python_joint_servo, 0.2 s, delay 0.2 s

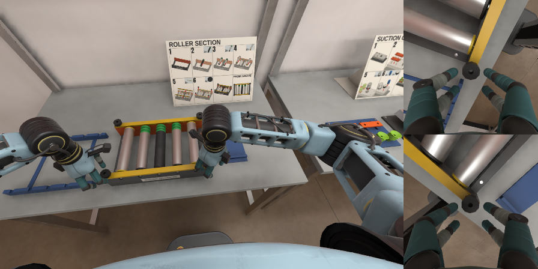R joints 58 33 -76 119 65 -99 128, 356 -67 103, 0 -1 -100, 68 -73 0, 43, tips 18 -29 131, 19 30 131, -19 29 131, -19 -29 131. L joints 68 81 -84 126 -103 79 -113, 364 309 103, 0 0 -100, -94 -35 0, 43, tips 18 30 131, 19 -30 131, -19 -29 131, -19 29 131. Torso joints 773. Base. Camera 126 -7 613, 58 -7 -81, -11 -99 0
right.servo_j([1.020, 0.575, -1.326, 2.084, 1.135, -1.731, 2.240])
right.gripper.move(0.043)
right.move_thumb(0.018, -0.029, 0.131)
right.move_index(0.019, 0.030, 0.131)
right.move_middle(-0.019, 0.029, 0.131)
right.move_ring(-0.019, -0.029, 0.131)
left.servo_j([1.187, 1.417, -1.474, 2.205, -1.790, 1.382, -1.976])
left.gripper.move(0.043)
left.move_thumb(0.018, 0.030, 0.131)
left.move_index(0.019, -0.030, 0.131)
left.move_middle(-0.019, -0.029, 0.131)
left.move_ring(-0.019, 0.029, 0.131)
torso.move(0.773)
base.move(0.000, 0.000, 0.000)

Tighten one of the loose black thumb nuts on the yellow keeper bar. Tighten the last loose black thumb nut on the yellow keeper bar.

right.servo_j([1.168, 0.726, -1.222, 2.258, 1.268, -1.761, 2.255])
right.move_thumb(0.018, -0.030, 0.131)
right.move_middle(-0.019, 0.030, 0.131)
left.servo_j([1.308, 1.568, -1.350, 2.315, -1.755, 1.479, -1.904])
base.move(0.000, 0.000, -0.001)
